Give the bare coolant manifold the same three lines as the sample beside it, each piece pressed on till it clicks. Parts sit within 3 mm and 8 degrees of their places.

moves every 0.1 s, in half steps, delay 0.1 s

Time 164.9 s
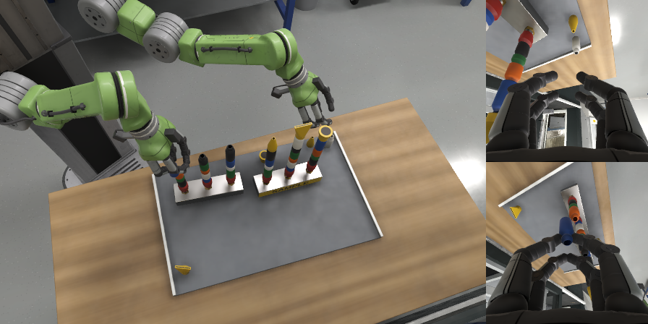C563 R469681341527596497513500599010t518487646i518513646m482505646r482495646e384653363 L565702388559580486523501597028t519521647i518478647m482479647r482522647e458667425

L558574508500486492500
L544566504500488492500
L530554502500490494500
L514538500498494496500
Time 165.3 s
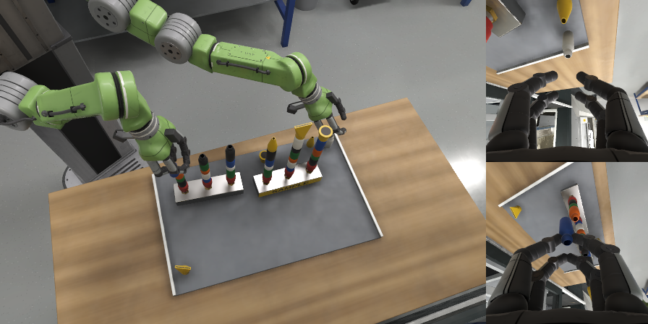C563 R469682341527596497513500599010t518487646i518513646m482505646r482495646e384653363 L577717389562578491514500599028t519521647i518478647m482479647r482522647e465666423

L504522498
L498512496500498498500
hold
hold
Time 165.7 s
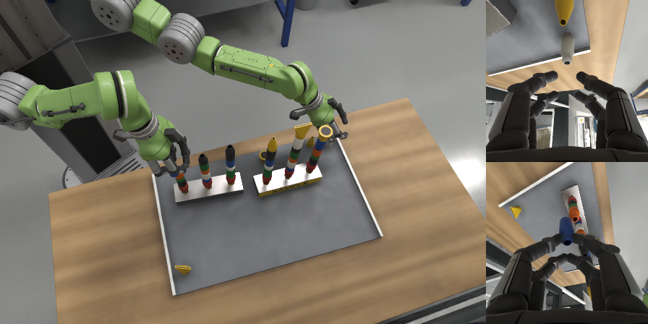C563 R469681341527596497513500599010t518487646i518513646m482505646r482495646e384653363 L578720389563577492512500599028t519521647i518478647m482479647r482522647e466666422

L496498500
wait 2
R494498500 L496496500
hold
L494496498
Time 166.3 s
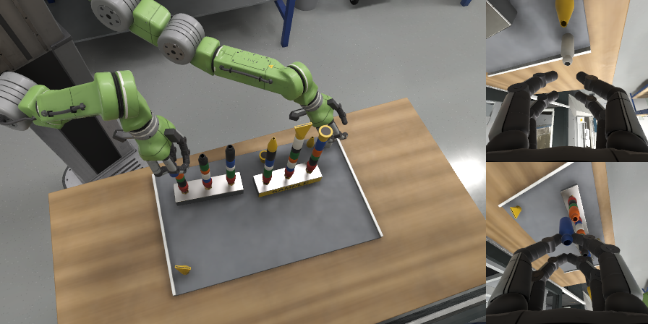C563 R469681341527596497513500599010t518487646i518513646m482505646r482495646e384653363 L578721389563577492512500599028t519521647i518478647m482479647r482522647e466666422

hold
hold
hold
R498502510502500500500
R500506520506500500500
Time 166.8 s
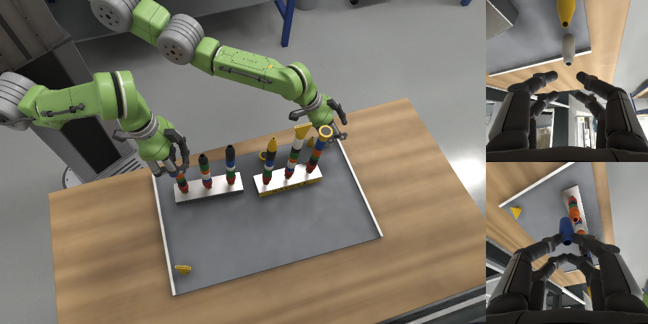C563 R468681341527596497513500599010t518487646i518513646m482505646r482495646e384653364 L577720389563577492512500599028t519521647i518478647m482479647r482522647e466666422

R502508522506500500500
R500510516504500500500
R498512508
R496512502
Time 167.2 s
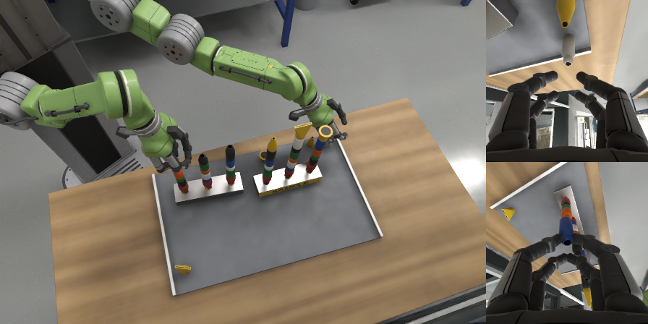C563 R469683345527596500513497599010t518487646i518513646m482505646r482495646e384654364 L577720389563577492512500599028t519521647i518478647m482479647r482522647e466666422

R496512500
R496516498
R496518498
R496516500
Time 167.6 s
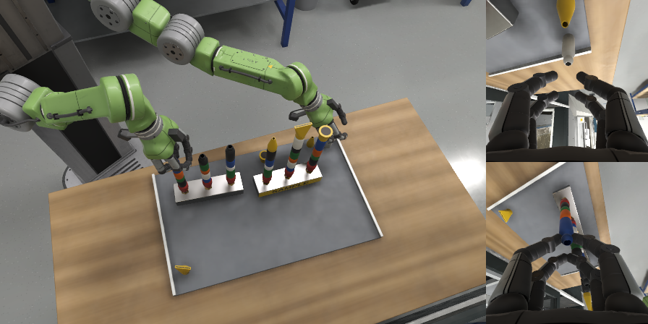C563 R469687345527596500513496599010t518487646i518513646m482505646r482495646e383656364 L577720389563577492512500599028t519521647i518478647m482479647r482522647e466666422

R496520500500500500500t500521490i501467481m500469480r500530480
R496524498t500524487i501462476m500465475r500535475
Rt500527484i500458470m500461469r500539469
R496524498t501531480i500455467m500457464r500543464
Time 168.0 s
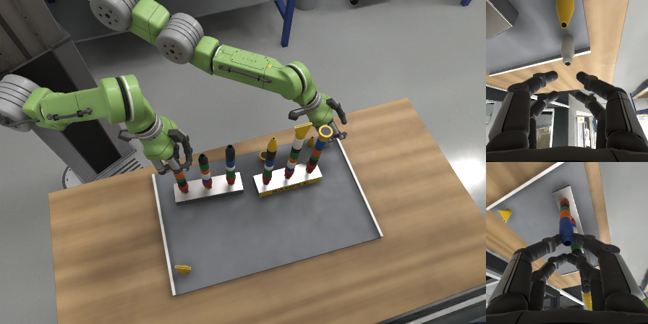C563 R469687345528596500513496599010t518488645i518513646m482505646r482495646e383657364 L577720389563577492512500599028t519521647i518478647m482479647r482522647e466666422

Rt501534477i500452461m500454458r500545458
Rt501535476i500450459m500453456r500547456
R496520498t501528483i500458472m500461469r500539469 L500500500
R496510500t500510495i500483493m500485492r500515492 L500510500
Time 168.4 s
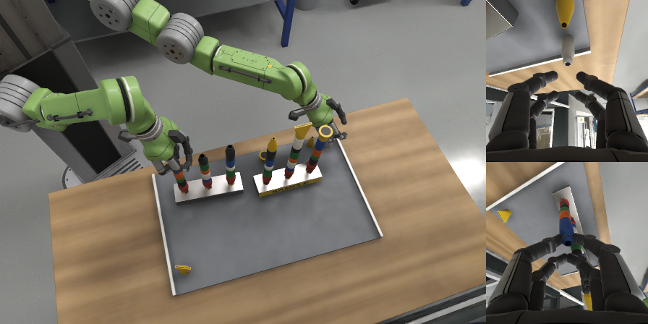C563 R469687345527596501513496599009t518489645i518514646m482504645r482496645e384657364 L577720389563577492512500599028t519521647i518478647m482479647r482522647e466666422

R498498500t500499500i500500501m500501500r500500501 L500522500
R498496500t500498500i500501500m500501500r500499500 L500530500502502498500
Rt500499500i500502500m500501500r500499500 L498534500t500497500i500504500m500503500r500497500
R496498502t500499499i500502499m500501499r500498499 L494526500t500495500i500506500m500505500r500495500
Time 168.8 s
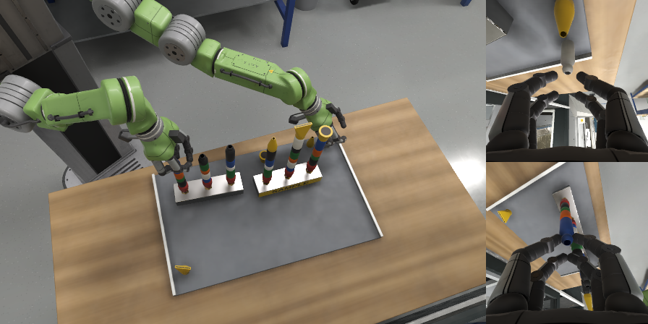C563 R469687345527596501513496599014t518486645i518516646m482507646r482493646e384656364 L578727389564577492513499599026t519521647i518478647m482479647r482522647e467666422

Rt500495500i500506500m500506500r500494500 L494514500t500495500m500505500
Rt500489501i500509500m500513500r500486500 L496506502t500495500i500506500m500505500r500495500
Ri500506501m500513501 Lt500495500i500506500m500505500r500495500
Rt500496501i500502500 Lt500501500i500503500m500505500r500495500
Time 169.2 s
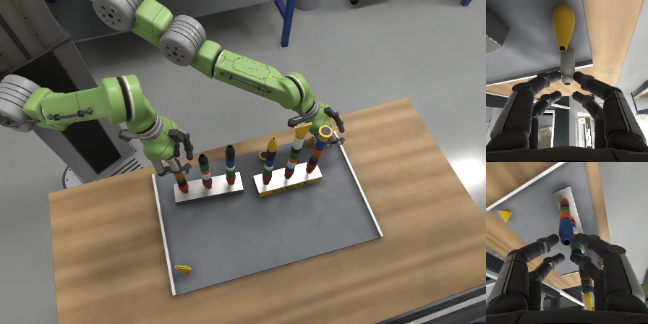C563 R469687345527596500513496599028t518478646i518522646m482515646r482485646e383656364 L578729389564576492513499599016t519516647i518484647m482484647r482516647e467667422

Rt500501500 L496500500i500501499m500505500r500495500
Rt500503500i500499500m500502500r500498500 Lm500505500r500495500
Lm500505500r500495500
Lm500505500r500495500
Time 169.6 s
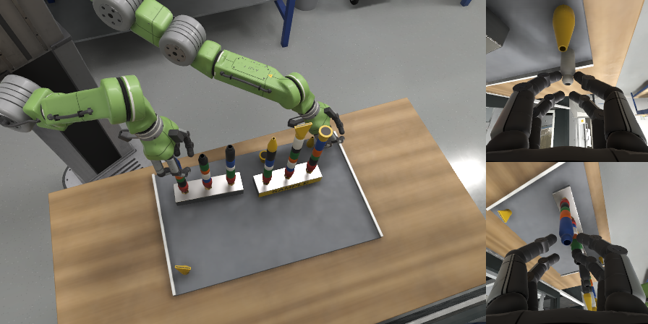C563 R469687345527596500513496599028t518478646i518522646m482522647r482479646e383656364 L578730389564577492513500599017t518517647i518484647m482491647r482510647e467667422

Lm500505500r500495500
Lt500494498i500509497m500509496r500492496
Lt500483493i500524489m500522487r500478487
R496496500 L496496500t500480491i500528486m500526483r500474484
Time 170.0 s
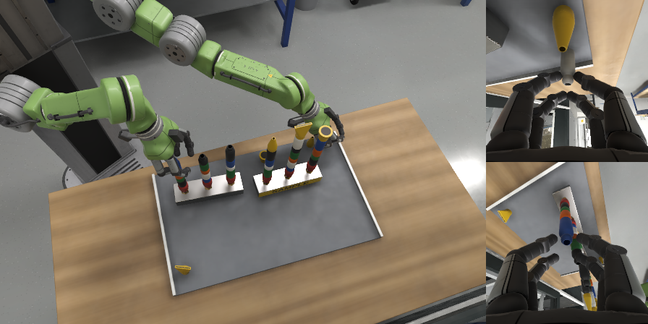C563 R469687345527596500513496599028t518478646i518522646m482522647r482478646e383656364 L578730389564577492513500599015t518516646i518485646m482494646r482506646e467667422

R496484500 L496490500r500476485
R498472500 L494478500r500475485
R506472494 L488456496500498500500m500524485
R516482488t501499501i500501500m500501500r500499500 L474440494500498502500
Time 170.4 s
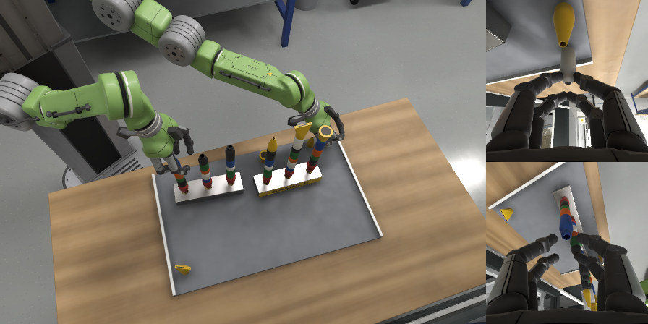C563 R470683345527596500513496599028t518478646i518522646m482522647r482478646e385654364 L577725389564577492512499599010t518514646i518488645m482496645r482505645e465667422

R528504472500500502500 L456428486500496502500t500481491i500528485m500527483r500473483e468514498
R540524456 L438422480500496504500t500477488i500533481m500532478r500468479e460516496
R544540440498502502500 L428422476500496504500t500473485i500537476m500536473r500464474e460512494
R540552430 L424422476500496504500t500470482i500541471m500540468r500460468
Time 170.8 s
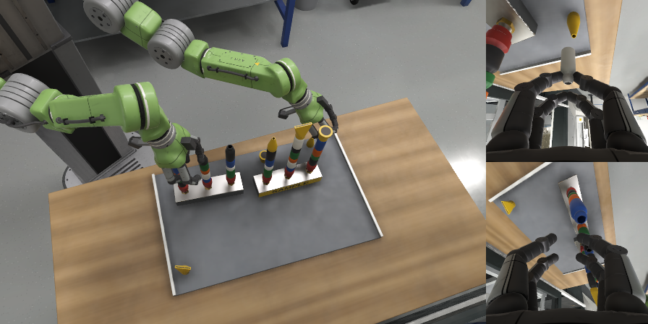C563 R478687336525597500513497599030t519477647i518523647m482523647r482477646e393650359 L565710385562578494510500600009t518514645i518488645m482496645r482505645e456671422

R526560424498502500500 L420428476502496506500t500467479i500545465m500543462r500457463
R512564420498502500500 L416430475t500464476i500548460m500546457r500454458
R500564420498502500500 L414432475500498504500
R490564420496502500500 L412436475500498504500t500465477
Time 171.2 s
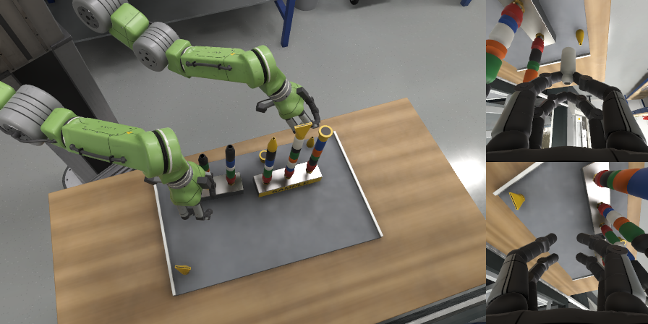C563 R482701319522597499514498599030t519477647i518523647m482523647r482477646e398650350 L548695380561579495508500600008t518512645i518488645m482496645r482505645e447671421

R480562420496500500500 L412438473
R474562420 L410442471
R468560422498498500500 L408444469
R464558426498498500500 L408448469502502502500
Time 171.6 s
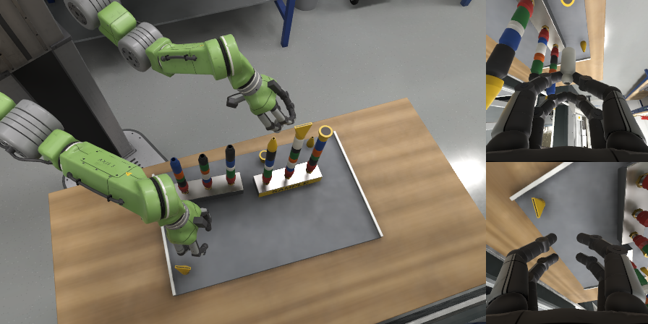C563 R479713304521598498514499599030t519477647i518523647m482523647r482477646e398651344 L531685375560580495508500600008t518512645i518488645m482496645r482505645e441671420

R466550440498498500500 L408450467
R470544454498498500500 L406454465500502500500
R480532472 L404458463500504500500
R488520488498498498500 L404462459500504498500
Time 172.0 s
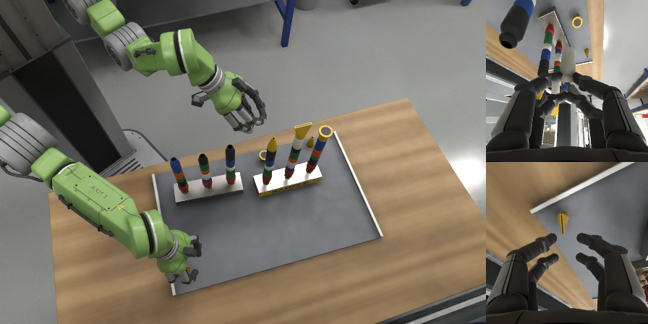C563 R472723292520598498512499599030t519477647i518523647m482523647r482477646e396651337 L512674368560579494510500600008t518512645i518488646m482496645r482505645e432669419

R494508498 L406468457500502496500
L410476455500502496500
L422486458500502496500t501466477i500549459
L436496464498502498500e480502486
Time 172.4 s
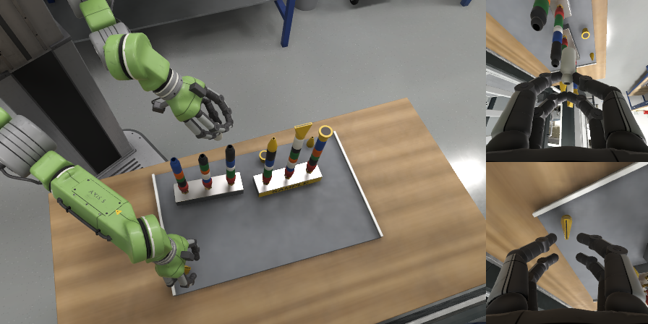C563 R472725291521598497512500599030t519477647i518523647m482523647r482477646e396653336 L491668357563577493512500599008t518512645i518488646m482496645r482505645e422667416

Re506492498 L458504476500502498500
L478508486t500471482i499545466m500542465r500459466
L490506494t500476487i499539474m500536473r500465474
Lt500482492i499532482m500529481r500472482
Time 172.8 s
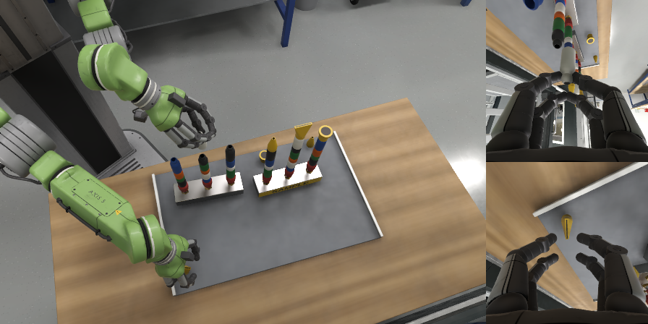C563 R472725291521598497512500599030t519477647i518523647m482523647r482477646e396652336 L485670354564576492513499599009t519512645i518487646m482496645r482505645e420668416

Lt500486494i499527486m500524486r500476486
Li499527486
Lt500484493i499526486
hold
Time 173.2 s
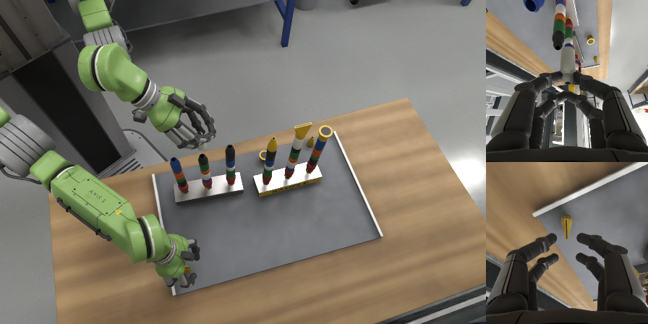C563 R472725291521598497512500599030t519477647i518523647m482523647r482477646e396652336 L485670354564577492513499599010t519514646i518488646m482495646r482505645e420667416

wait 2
L498500502
hold
L500500502
hold
R498498502
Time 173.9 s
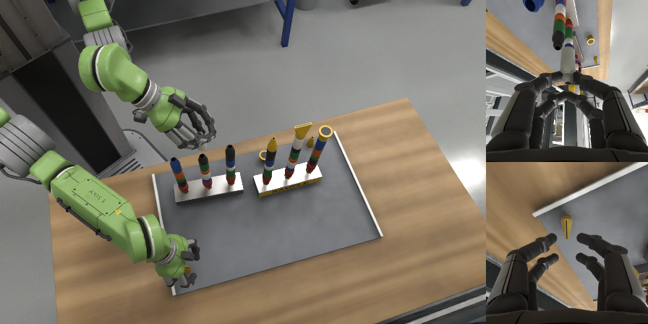C563 R472725291521598497512500599030t519477647i518523647m482523647r482477646e396652336 L485670354564577492513499599010t519514646i518488646m482495646r482505645e420668416

hold
hold
L498502490
L500506478500500502500
L500508478
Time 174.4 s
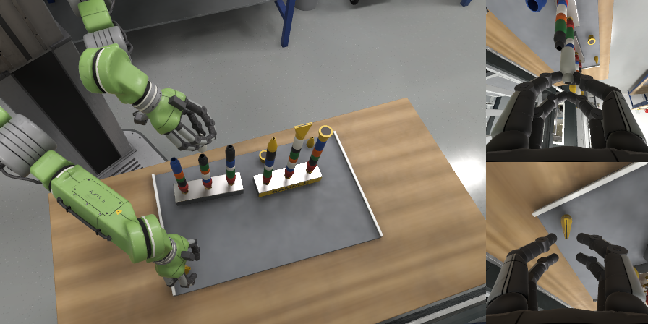C563 R472725291521598497512500599030t519477647i518523647m482523647r482477646e396652336 L485671351563577492513499599010t519514646i518488646m482495646r482505645e421667414

L500508484500500502500
L498508492
L498510500
L498514502
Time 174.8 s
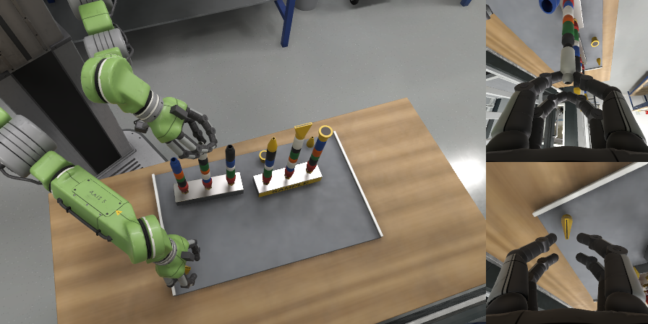C563 R472725291521598497512500599030t519477647i518523647m482523647r482477646e396652336 L485673349563578493512499599010t519514646i518488646m482495646r482505645e421667413

L498516502
L500518502
L500516502
L500518502t500480490i500531482m500530480r500471481
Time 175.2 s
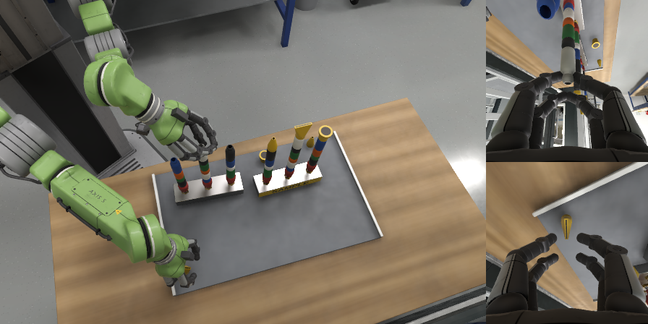C563 R472725291521598497512500599030t519477647i518523647m482523647r482477646e396652336 L485675349563577492512500599010t518514646i518488646m482495646r482505645e421668414

L502522500t500476487i500536477m500534475r500466476
Lt500472484i500540472m500538470r500462471
Lt501469481i500544468m500542465r500459466
Lt501466477i500547462m500545459r500456460
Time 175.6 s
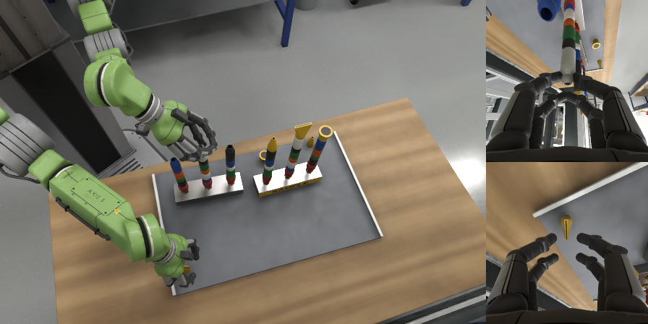C563 R472725291521598497512500599030t519477647i518523647m482523647r482477646e396652336 L485676349563577492513500599009t518513645i518488645m482496645r482505645e421669414

Lt501465476i500549459m500546456r500454457
L500518504t501473484i500540473m500538470r500462471
L498508504t500490496i500516494m500515493r500485493
L496498504t500501500i500500501m500500501r500500501
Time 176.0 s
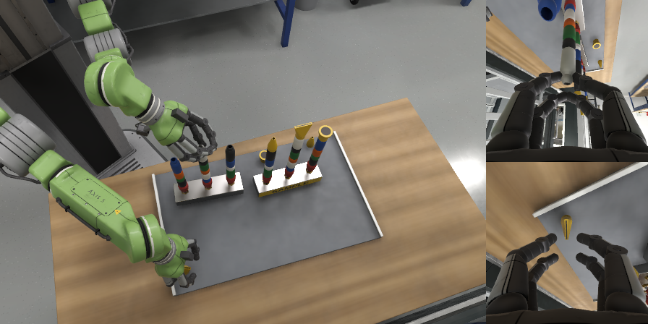C563 R472725291521598497512500599030t519477647i518523647m482523647r482477646e396652336 L485675349563578492513500599009t518512645i518487646m482496645r482505645e421668414

Lt500502500i500499500m500499500r500501500
L498498502t500501500i500498500m500499499r500501499
Lt500501500i500498500m500499499r500501499
Lt500505500i500494500m500494500r500507500
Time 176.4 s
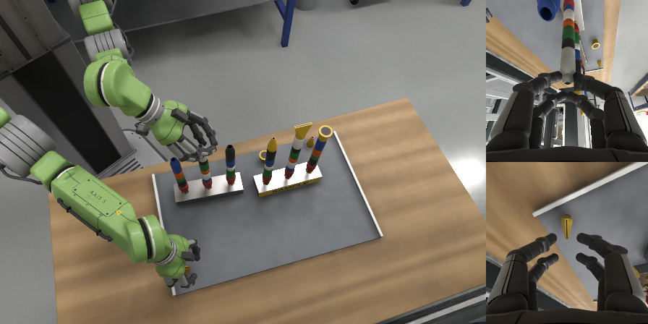C563 R472725291521598497512500599030t519477647i518523647m482523647r482477646e396652336 L485675349562578492513500599014t518515645i518485646m482493646r482508646e420668414

Lt500510500i500491500m500486500r500513500
Lt500509501i500493500r500512501
Lt500504501i500497500r500509500
L500498502t500498501m500495501r500504501
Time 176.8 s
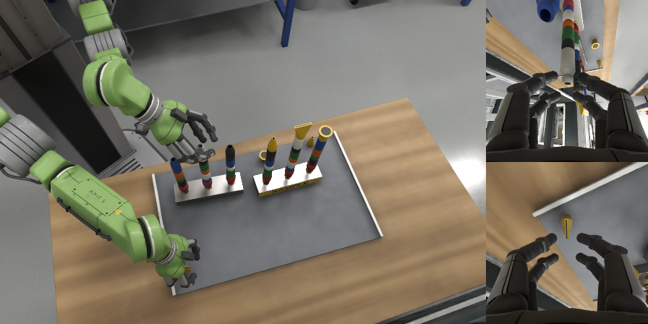C563 R472725291521598497512500599030t519477647i518523647m482523647r482477646e396652336 L485675349563578492513499599031t518525646i518477646m482480646r482520646e420668414

L498494502
L498488502
L498482502r500501500
L500476502
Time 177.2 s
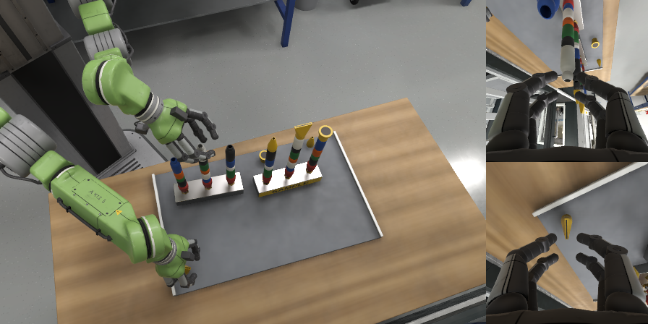C563 R472725291521598497512500599030t519477647i518523647m482523647r482477646e396652336 L485673349563578492513499599028t518522646i518478646m482478647r482522647e421667413

L506474504500498502500
L518472506500496502500t500503500i500497500m500497500r500503500
L536466516500496504500t500509500i500492500m500491500r500508500
L550462526500494506500r500508500
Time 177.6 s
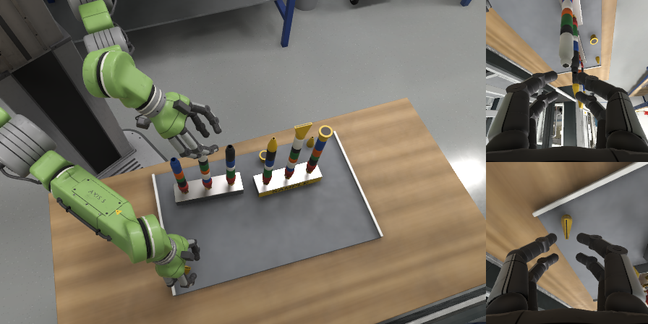C563 R472725291521598497512500599030t519477647i518523647m482523647r482477646e396652336 L489667350561579494511499599034t518525647i518475646m482475647r482525647e424663411

L560468538i500494500e538480494
L562482546500498502500r500503500e536496504
Re502498498 L560506552500502500500e530516516
L558528554500506498500
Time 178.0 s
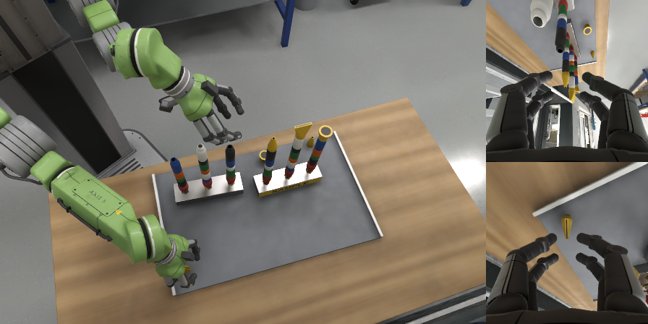C563 R472725291521598497512500599030t519477647i518523647m482523647r482477646e396653336 L501663358559580495509500600045t518531646i518469646m482469647r482530647e429661411

L554552552500510498500
L548568548498512496500
L542580542498510494500
L536588536498510494500
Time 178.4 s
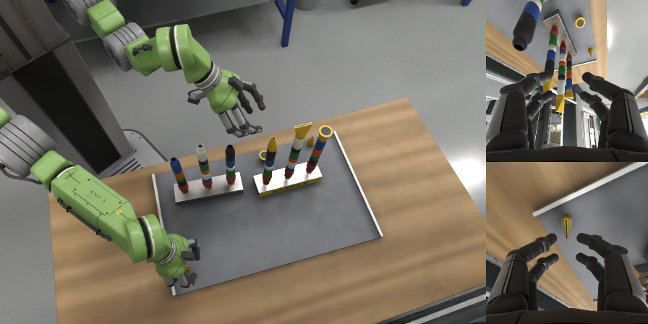C563 R472725291521598497512500599030t519477647i518523647m482523647r482477646e396652336 L513676368560579490516500599045t518531646i518469646m482469647r482531647e432669419

L530592528498510496500
L528594522500510496500
L526596518500510496500
L522598512498510496500
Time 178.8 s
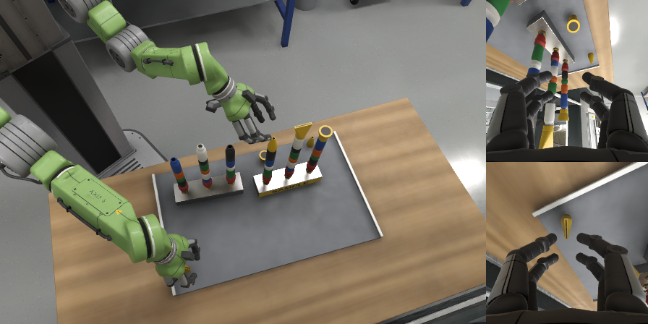C563 R472725291521598497512500599030t519477647i518523647m482523647r482477646e396652336 L522698374561578485524500597045t518531646i518469646m482469647r482531647e428681428

L518598508498508496500
L516594506500506496500
L510580504
L504564502498502498500
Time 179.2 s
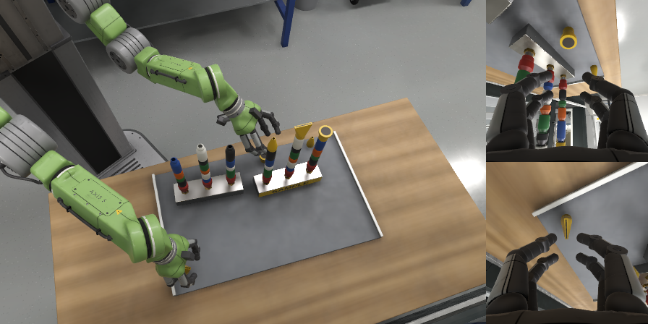C563 R472725291521598497512500599030t519477647i518523647m482523647r482477646e396652336 L526718375561577482529500596045t518531646i518469646m482469647r482531647e426686432

L502542500
L498526500
L496510500
L496502500
